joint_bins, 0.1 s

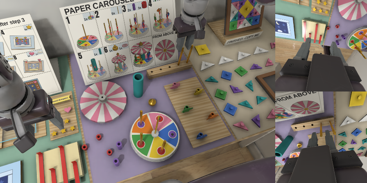R joints 3 69 22 41 0 49 -3, 591 -216 938, -1 0 -100, 0 -100 0, 26. L joints 15 31 23 113 1 14 -17, 380 273 1024, 0 0 -100, 0 -100 0, 60. Torso joints 876. Base. Camera 149 109 1469, 49 -16 -86, -31 -95 0

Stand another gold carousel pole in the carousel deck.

128 134 126 124 128 128 128 70 128 128 128 128 128 128 128 162 128 128 128 128
